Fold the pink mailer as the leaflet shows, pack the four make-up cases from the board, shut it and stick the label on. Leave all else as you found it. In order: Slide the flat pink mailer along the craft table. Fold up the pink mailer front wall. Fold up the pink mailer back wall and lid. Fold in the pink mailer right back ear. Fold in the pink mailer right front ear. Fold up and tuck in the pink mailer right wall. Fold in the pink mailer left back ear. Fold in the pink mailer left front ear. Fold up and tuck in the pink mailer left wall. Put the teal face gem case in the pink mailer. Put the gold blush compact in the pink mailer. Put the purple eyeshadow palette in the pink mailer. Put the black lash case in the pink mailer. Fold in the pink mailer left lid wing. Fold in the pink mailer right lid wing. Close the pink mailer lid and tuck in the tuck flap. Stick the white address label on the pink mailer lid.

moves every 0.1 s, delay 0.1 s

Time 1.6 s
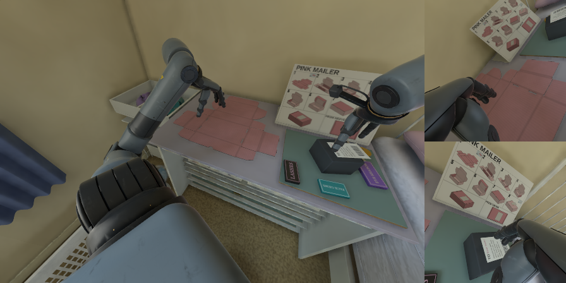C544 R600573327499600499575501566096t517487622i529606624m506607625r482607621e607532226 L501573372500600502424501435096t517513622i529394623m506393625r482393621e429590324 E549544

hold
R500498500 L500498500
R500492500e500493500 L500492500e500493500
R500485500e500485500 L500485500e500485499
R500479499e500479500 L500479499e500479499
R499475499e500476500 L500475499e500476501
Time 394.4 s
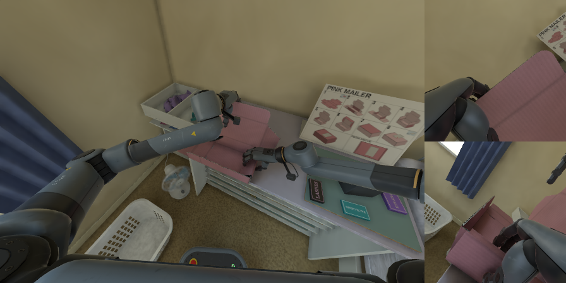C548 R547640338482598510413480544038t517521623i526576625m506577625r485574621e624556263 L521587369519590539458543420096t517512622i529393623m506392624r482393621e421584302 E503548

hold
Rm500498499
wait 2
Rm500499500 Li500496498
Ri500495499 Li501495498
Li501494498
hold
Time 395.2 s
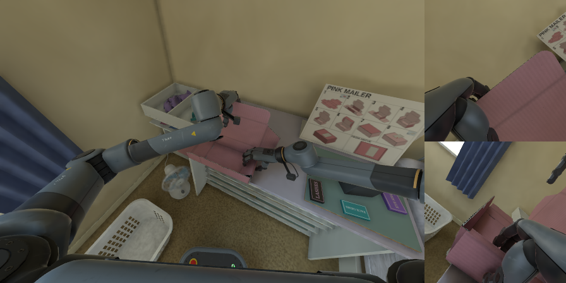C548 R547640338482598510413480545038t517521623i526575625m506576624r485574621e624556263 L521587369519590539458543420096t517512622i529397624m506392624r482393621e421584302 E503548

Ri500496499
Li500501500
Li500502501
hold
hold
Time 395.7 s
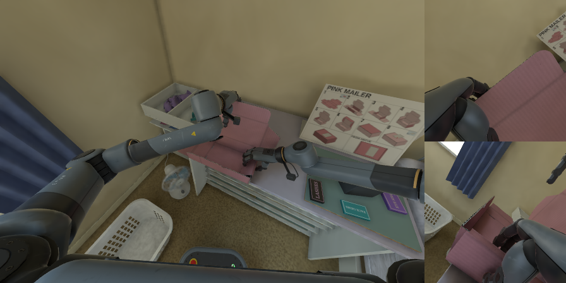C548 R547640338482598510413480545038t517521623i526575624m506576624r485574621e624556263 L521587369519590539458543420096t517513622i529393623m506392624r482393621e421584302 E503548

hold
Li500501500
hold
Li500501500
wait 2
Li500499500
hold
Rt500502500
hold
Li500501500
Rt501502500
Li500501500
hold
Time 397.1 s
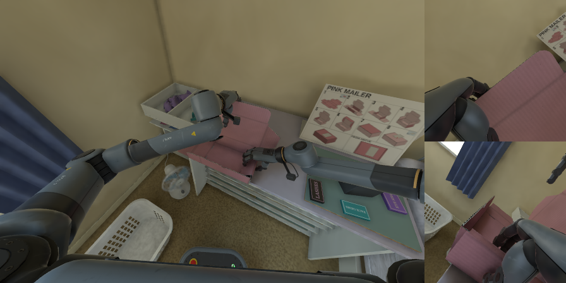C548 R547640338482598510413480545038t517521623i526575624m506576624r485574621e624556263 L521587369519590539458543420096t517513622i529394623m506392624r482393621e421584302 E503548

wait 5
Ri500496501m500495501r500495500
Rm500496501r500496501 Li500499500
Rr500497501
Rt500503500m500498500
hold
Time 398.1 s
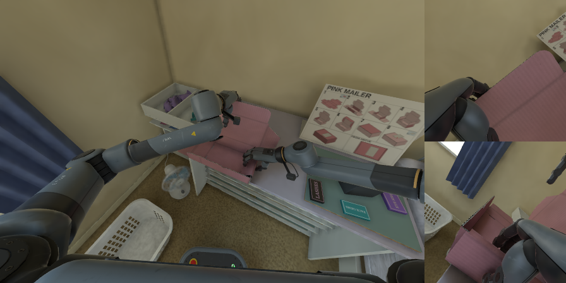C548 R547640339482598510413480544037t517521623i526574626m506575626r485572622e624556263 L521587369519590539458543420096t517513622i529394623m506392624r482393621e421584302 E503548

Ri500497500 Li500501500
hold
Li500501500
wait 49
Rt500507499i499491498m500496498r500496499
R500502500t502522494i499483495m500491497r500494498
Rt504536487i498476492m500487496r501493498
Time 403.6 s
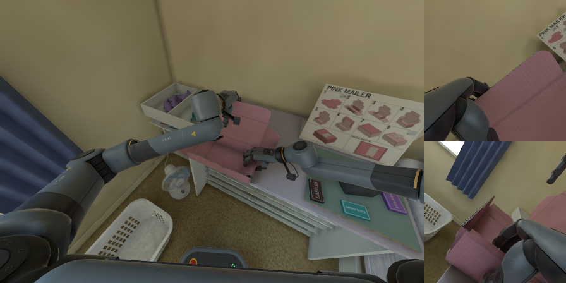C548 R547640338482598510413480545035t517521623i526572625m506573625r485571622e624556263 L521587369519590539458543420096t517513622i529394623m506392624r482393621e421584302 E503548

Rt505539485i498476492r501493498
hold
Ri498477493m500489497
R499500500500500500500
R500500500m500489496 Li500499500
hold
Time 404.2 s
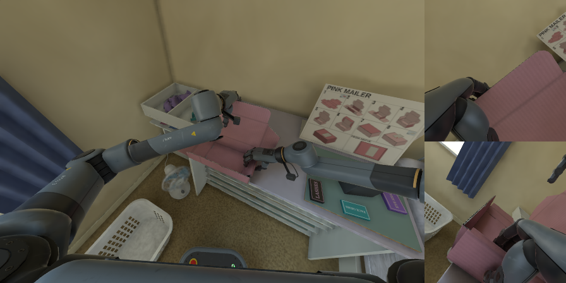C548 R547640338483598509413480545029t517525623i526570625m506571625r485570621e624556263 L521587369519590539458543420096t517513622i529394623m506392624r482393621e421584302 E503548

hold
L500500500i500501500
hold
R500500499 Li500501500
hold
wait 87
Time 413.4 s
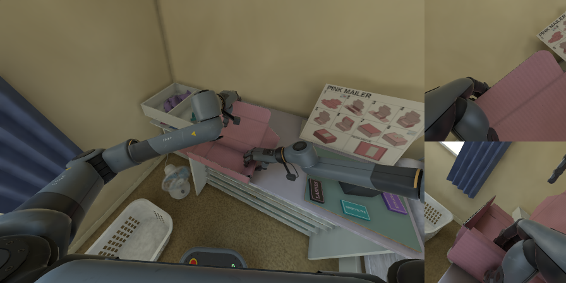C548 R548640338483598509413480545028t517526623i526570625m506571625r485569621e624556263 L521587369519590539458543420096t517513622i529394623m506392624r482393621e421584302 E503548

hold
hold
hold
hold
hold
hold
hold
hold
hold
hold
hold
Rt506536485m500490497r500495499
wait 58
Rt504535486r499495499
hold
hold
Rr499495499
Rr499494499
Rr499494499
hold
hold
hold
hold
hold
hold
Rt505535486r499494498
Rr499494498
Rr499494499 L505497510
Rr499495499 L513493522
Rr499495499 L513482521e515484514
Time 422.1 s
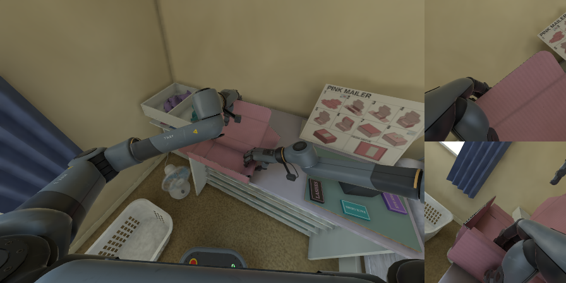C548 R548640338483598509413480545028t517526623i526570625m506571625r485569621e624556263 L523586372519590539458543420096t517513622i529394623m506392624r482393621e422584303 E503548

Rr499494498 L507470510
Rr499494498 L497472492
Rr499494499 L490483474501501500500
Rr499495499 L486496465
Rr499495499 L487504464
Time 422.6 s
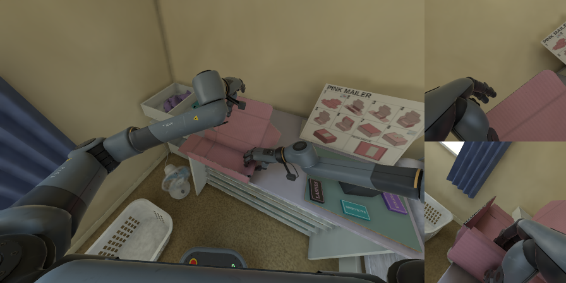C548 R548640338483598509413480545028t517526623i526570625m506571625r485569621e624556263 L523575369519590539457543421096t517513622i529394623m506392624r482393621e424578306 E503548

Rr499494499 L488509464
Rr499494499 L489512465499500500500e482509487
Rr499494499 L490514465
Rr499494498 L490516466
Rr499494498 L491520468
